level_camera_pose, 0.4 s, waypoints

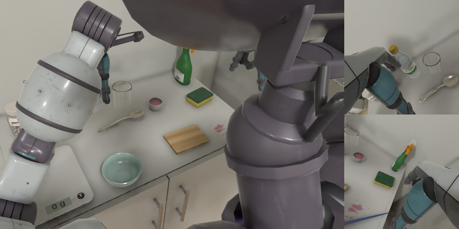R 290 461 787, 0 100 0, -55 0 84, 83, tips 21 -14 152, 22 125 154, 8 55 99. L -184 458 668, 0 100 0, 55 0 -84, 119, tips 21 14 152, 30 -130 154, 6 -130 154. Camera 639, 5 64 77, 100 -8 0
R572615447500600500445500584083t500500500i500500500m500500500 L454614417500600500555500416119t500500500i500500500m500500500

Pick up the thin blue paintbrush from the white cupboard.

R572616446499600499444500583075t500507501i499492500m500500494
